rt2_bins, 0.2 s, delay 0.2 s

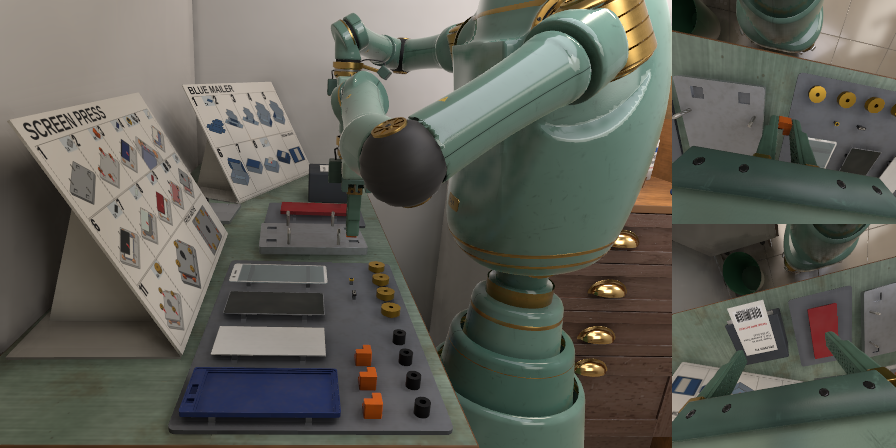R 340 -300 183, 0 0 -100, 0 100 0, 110. L 347 73 68, 0 1 -100, 4 100 1, 17. Base. Camera 429 876 334, -6 -95 -31, -100 5 5

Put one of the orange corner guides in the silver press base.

0 128 128 128 128 128 128 0 126 112 120 127 129 134 229 128 128 128
